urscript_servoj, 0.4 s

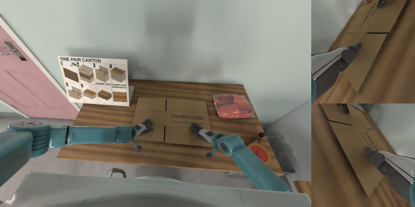R joints -1 31 -27 93 25 -44 3, 361 -232 807, -8 -4 -100, 91 40 -9, 31, tips 55 104 75, 26 143 98, 4 157 97. L joints 43 32 -96 89 11 -44 67, 368 111 803, -9 5 -99, -90 43 11, 34, tips 56 -104 75, 26 -145 95, 1 -159 94. Torso joints 468. Base. Head 4 54. Camera 99 6 1515, 59 4 -81, 7 -100 0
servoj([-0.0239, 0.5357, -0.4718, 1.6226, 0.4294, -0.7703, 0.0465]) # right
rq_move(172) # right
set_thumb([0.055, 0.104, 0.075]) # right
set_index([0.026, 0.143, 0.098]) # right
set_middle([0.004, 0.157, 0.097]) # right
servoj([0.7438, 0.5541, -1.6759, 1.5459, 0.1921, -0.7640, 1.1638]) # left
rq_move(166) # left
set_thumb([0.056, -0.104, 0.075]) # left
set_index([0.026, -0.145, 0.095]) # left
set_middle([0.001, -0.159, 0.094]) # left
set_torso([0.468])
set_base([0.000, 0.000, 0.0000])
set_head([0.0701, 0.9423])

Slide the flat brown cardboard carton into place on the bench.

servoj([-0.0554, 0.6056, -0.4858, 1.6395, 0.5057, -0.7715, 0.0001]) # right
rq_move(208) # right
set_thumb([0.056, 0.103, 0.075]) # right
set_index([0.028, 0.141, 0.097]) # right
set_middle([0.005, 0.152, 0.104]) # right
servoj([0.6742, 0.5292, -1.6638, 1.6109, 0.1339, -0.8778, 1.2209]) # left
rq_move(206) # left
set_index([0.026, -0.143, 0.098]) # left
set_middle([0.007, -0.152, 0.104]) # left
set_base([0.000, 0.000, 0.0001])
set_head([0.0683, 0.9428])
